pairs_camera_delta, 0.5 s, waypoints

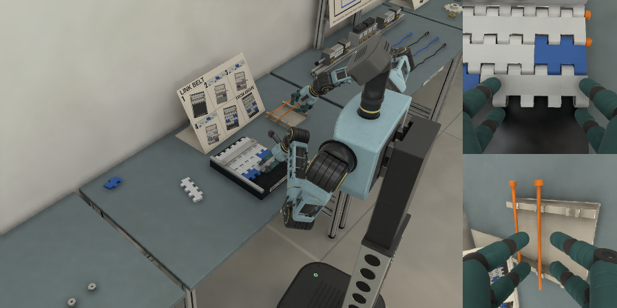R 306 -229 2110, -42 34 84, 59 80 -3, 20, tips 19 -18 131, 19 18 131, -19 18 131, -19 -18 131. L 164 28 1850, -36 41 84, 68 -49 54, 79, tips 19 48 131, 19 -48 131, -19 -47 131, -19 48 131. Base. Camera 1327, 0 -74 -67

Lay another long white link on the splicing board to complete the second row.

R: position x=-22 y=+17 z=+36 rotation rx=+0.0 ry=+0.0 rz=+0.0 grip=-1 thumb thumb_x=+0 thumb_y=+0 thumb_z=+0 index index_x=+0 index_y=+0 index_z=+0 middle middle_x=+0 middle_y=+0 middle_z=+0 ring ring_x=+0 ring_y=+1 ring_z=+0 | L: position x=+11 y=-10 z=-23 rotation rx=+0.0 ry=-0.1 rz=+0.0 thumb thumb_x=+0 thumb_y=+0 thumb_z=-1 index index_x=+0 index_y=+0 index_z=+0 middle middle_x=+0 middle_y=+0 middle_z=+0 ring ring_x=+0 ring_y=+0 ring_z=+0 | base forward=+0 left=+0 turn_left=+0.0
